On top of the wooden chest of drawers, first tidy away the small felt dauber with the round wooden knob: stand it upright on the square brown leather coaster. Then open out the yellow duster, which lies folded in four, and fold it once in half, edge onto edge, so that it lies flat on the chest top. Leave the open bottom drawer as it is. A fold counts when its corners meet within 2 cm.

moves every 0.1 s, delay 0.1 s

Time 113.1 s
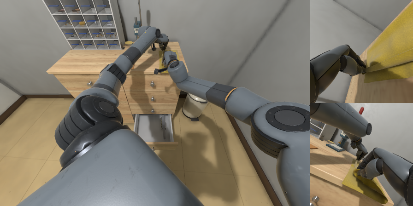C550 R517586398486577563504437578000t516540623i524555625m506556625r487554621e565546272 L518587457512585551414534463000t516461624i524447626m506447625r487446621e457570345

Rt501486500i501514500m500511500 Lt500512500m500487500r499489500
Rt500492500i501506499m500505500r500505499 Lt500507500i501492499m500492500r499493500
Rt500497500i500501499
hold
hold
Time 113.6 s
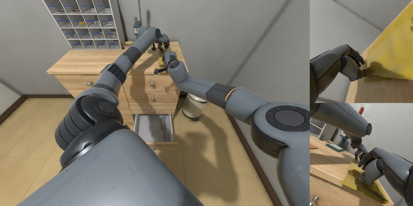C550 R517586398486577563504437578022t517527623i525566625m506566625r486565621e565546272 L518587457512585551414535463021t517472624i525434624m506435624r486434621e457570345

hold
R500498498 L497496500499499501500
R499495496 L493489499498497501500
R499490493501499500500e508488498 L492483497497495501500
R500487490e512485496 L493482494495492501500
R501486487501499500500e514483495 L496483493493489501500
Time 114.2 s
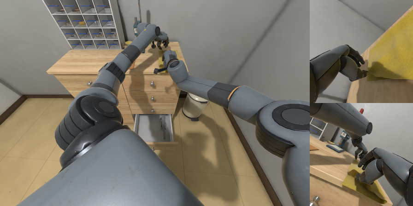C550 R517583396486576563503437577021t517527623i525565625m506566625r486565621e569542271 L516583456508587548416532457021t517472624i525434624m506435624r486434621e455567345

R502487484501499501500 L499485491491487500500
R504487483 L500486490491486500500
R505489483500499501500 L501487489491486500500
R505490483500499502500 L501487490492487500500
R505491484 L502488490492488500500
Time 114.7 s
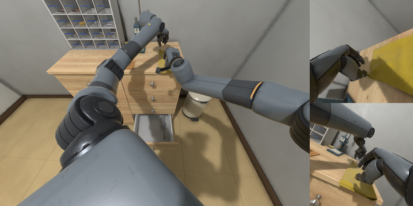C550 R519576387484575564503436577021t517527623i525565625m506566625r486565621e579535266 L515575451498594534430523433021t517472624i525434624m506435624r486434621e456564346

R504493487500500501500 L501490492493490500500
R503494491 L501493494495493500500
R501497494 L501496497497496500500
Re501497499 L500499499
hold
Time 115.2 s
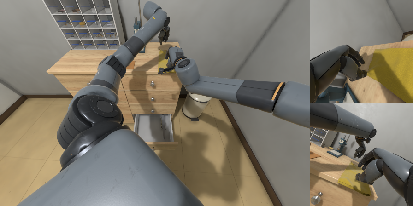C550 R520573381483575564504436576021t517527623i525565625m506566625r486565621e583532264 L515571447494597525440516422021t517472624i525434624m506435624r486434621e458562347

hold
hold
R500499500 L500502500499497499500t500505500i501495500m500494500r499494500
L500505501498493499500t500511500i501489500m500488500r499490500
L501508502496489498500t500516500i501484500m500485500r499489500
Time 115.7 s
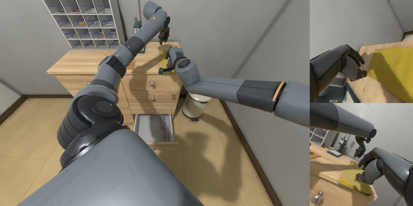C550 R520573382483575564504436577021t517527623i525565625m506566625r486565621e583532264 L515572447494597523444516419029t517476624i526430624m506430624r485430621e459562347

L501510502494486497500t500514500i501486500m500486500r499488500
L501511502493485496500i501492500m500492500r499490500
L500512502493484496500
L500512502493484497500r500497500
L500512503494484497500
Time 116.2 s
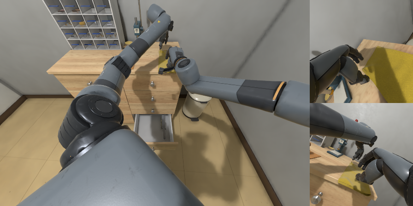C550 R520573382483575564504436577021t517527623i525565625m506566625r486565621e583532264 L515578448496599510468509406056t517490624i527417624m506417624r484416621e465563348

L500511503494485497500
L500511502494487497500
L499509502496491498500
L498508502498495499500
L498510503500497500500
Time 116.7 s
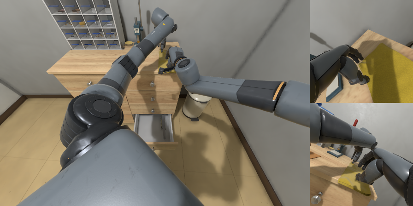C550 R520573382483575564504436577021t517527623i525565625m506566625r486565621e582532264 L514584449500600500491500400057t517490624i527417624m506417624r484416621e471562348

L497511504
L497512504
L497511503
L498506502
hold
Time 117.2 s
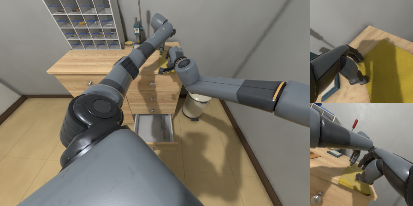C550 R520573382483575564504436577021t517527623i525565625m506566625r486565621e583532264 L513590451500600500492500400057t517490624i527417624m506417624r484416621e472564348

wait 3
L500500500
L500501500
L500502500
L500503500
L500504499
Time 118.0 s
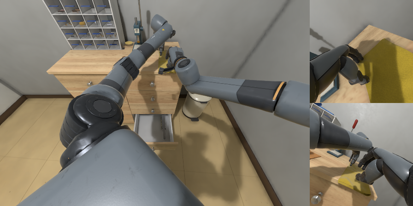C550 R520573382483575564504436576021t517527623i525565625m506566625r486565621e583532264 L513590451500600501492501400057t517490624i527417624m506417624r484416621e472564348

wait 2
Lm500499501
L500504500
hold
Li500500501
Lt500501500
hold
L499504503
L497504507
L495505510m500499500
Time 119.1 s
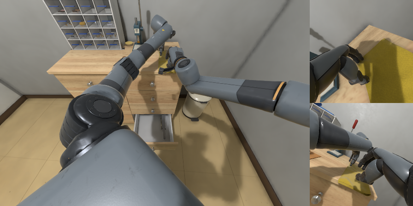C550 R520573382483575564504436576021t517527623i525565625m506566625r486565621e583532264 L513590453500600501492501400057t517491624i527417625m506417625r484416621e473563348

L494505512499500500500i500499499
L494504512
L495505511i500498499m500498500
L496504509t500499500
hold
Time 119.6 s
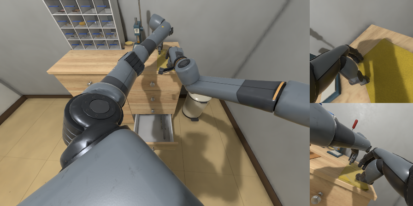C550 R520573382483575564504436576021t517527623i525565625m506566625r486565621e582532264 L510590458501600500492500400057t517491624i527417624m506417624r484416621e480557349

Lm500497501
hold
hold
R504499496 L499496500t499499500i500499501
R509498491e511496493 L499487498m500497501
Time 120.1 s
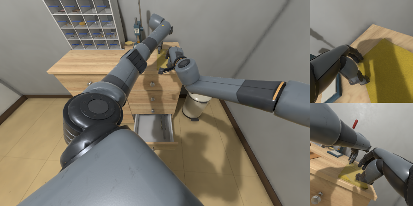C550 R521573380483575564504436577021t517527623i525565625m506566625r486565621e583531263 L509589458500600500492500400058t517490624i527415625m506415625r484416621e481556349

R514495485501500501500e517493488 L498477494500501500500t500499500i500500501m500499500
R518493480e520492485 L496471489501501500500i500501500m500501500
R520492477e523491481 L491468482502502500500t501500500
R520493477e522490480 L488468476503502500500m500502500
R519493478e520491480 L486469475503502500500
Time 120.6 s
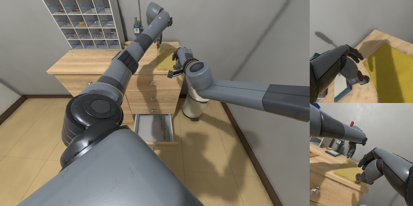C550 R530569370482574565505435576021t517527623i525565625m506566625r486565621e594527255 L506575451500600504490504401057t517490624i527416625m506416625r484416621e467559349

R518494480e518492480 L488471476502503500500
R514496485 L491477481501502500500
R509497490 L494484488501501500500
R504499495 L497493495
L499499498
